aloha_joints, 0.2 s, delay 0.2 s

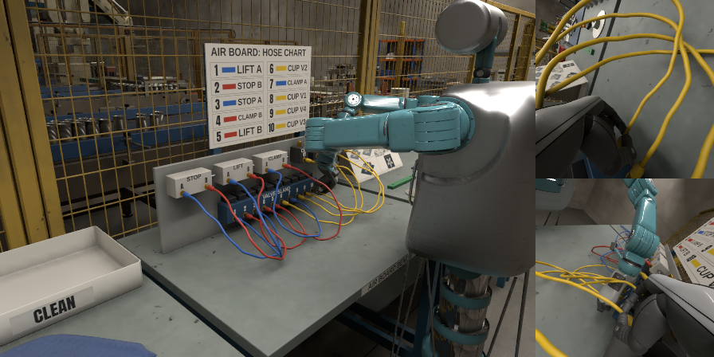R joints 86 32 -78 67 111 -72 -61, 554 -139 179, 3 0 -100, 0 100 0, 0, tips 18 37 106, 19 52 108, 7 45 63. L joints 85 3 -105 65 75 -44 -32, 558 -42 49, 43 27 -86, 0 95 30, 0, tips 18 -37 106, 19 -53 107, 7 -45 63. Torso joints 361. Base. Camera -267 1034 541, 68 -67 -30, -70 -71 0
[1.487, 0.050, -1.836, 1.135, 1.310, -0.762, -0.550, 0.00, 0.018, -0.037, 0.106, 0.019, -0.053, 0.107, 0.007, -0.045, 0.063, 1.497, 0.556, -1.365, 1.166, 1.939, -1.260, -1.062, 0.00, 0.018, 0.037, 0.106, 0.019, 0.052, 0.108, 0.007, 0.045, 0.063, 0.361, 0.000, 0.000, 0.000]

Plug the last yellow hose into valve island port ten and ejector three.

[1.524, 0.084, -1.821, 1.222, 1.312, -0.804, -0.505, 0.09, 0.017, -0.030, 0.106, 0.017, -0.065, 0.108, 0.006, -0.043, 0.074, 1.528, 0.598, -1.374, 1.254, 1.950, -1.256, -1.004, 0.09, 0.017, 0.029, 0.107, 0.017, 0.065, 0.108, 0.006, 0.044, 0.073, 0.360, 0.000, 0.000, 0.000]
